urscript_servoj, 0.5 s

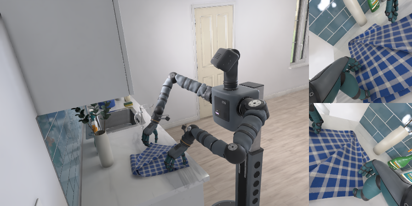R joints -49 135 13 106 -117 9 -121, 480 -246 33, 1 0 -100, 94 34 1, 48, tips 15 16 124, 21 78 125, 4 78 125, -12 79 121, -28 81 109. L joints 69 29 -87 116 34 -83 78, 430 11 17, 0 0 -100, -99 17 0, 74, tips 15 -2 124, 21 -91 125, 4 -91 125, -13 -92 122, -27 -90 109. Torso joints 769. Camera 752 790 673, -29 -90 -32, -93 34 -13
servoj([-0.8626, 2.3568, 0.2331, 1.8514, -2.0450, 0.1552, -2.1107]) # right
rq_move(128) # right
set_thumb([0.015, 0.016, 0.124]) # right
set_index([0.021, 0.078, 0.125]) # right
set_middle([0.004, 0.078, 0.125]) # right
set_ring([-0.012, 0.079, 0.121]) # right
set_little([-0.028, 0.081, 0.109]) # right
servoj([1.2072, 0.5016, -1.5182, 2.0224, 0.5938, -1.4525, 1.3647]) # left
rq_move(58) # left
set_thumb([0.015, -0.002, 0.124]) # left
set_index([0.021, -0.091, 0.125]) # left
set_middle([0.004, -0.091, 0.125]) # left
set_ring([-0.013, -0.092, 0.122]) # left
set_little([-0.027, -0.090, 0.109]) # left
set_torso([0.769])

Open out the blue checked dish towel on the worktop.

servoj([-0.8604, 2.3569, 0.2319, 1.8528, -2.0443, 0.1554, -2.1108]) # right
set_thumb([0.015, 0.016, 0.125]) # right
set_ring([-0.013, 0.079, 0.121]) # right
set_little([-0.028, 0.082, 0.109]) # right
servoj([1.2011, 0.5088, -1.5206, 2.0406, 0.5941, -1.4619, 1.3726]) # left
rq_move(145) # left
set_thumb([0.015, -0.018, 0.124]) # left
set_index([0.021, -0.071, 0.125]) # left
set_middle([0.004, -0.074, 0.125]) # left
set_ring([-0.013, -0.074, 0.122]) # left
set_little([-0.028, -0.074, 0.109]) # left
